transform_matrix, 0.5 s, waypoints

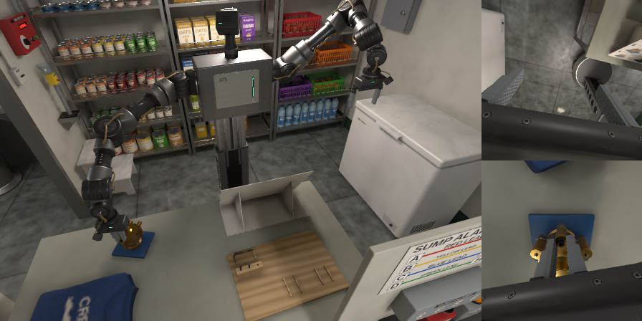R 505 -620 122, 0 0 -100, -15 -99 0, 16. L 372 518 482, 0 0 -100, 0 -100 0, 110. Base. Camera 1243 -273 1023, -75 19 -63, 27 96 -4
right matrix: 0.989 -0.147 -0.001 0.505 -0.147 -0.989 0.002 -0.620 -0.001 -0.002 -1.000 0.122; gripper: 0.016
left matrix: 1.000 0.000 0.000 0.372 0.000 -1.000 0.000 0.518 0.000 0.000 -1.000 0.482; gripper: 0.110
base: 0.000 0.000 0.000

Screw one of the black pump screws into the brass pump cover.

right matrix: 0.549 0.836 0.002 0.505 0.836 -0.549 0.001 -0.620 0.002 0.001 -1.000 0.122
left matrix: 1.000 0.000 -0.001 0.372 0.000 -1.000 0.000 0.518 -0.001 0.000 -1.000 0.482
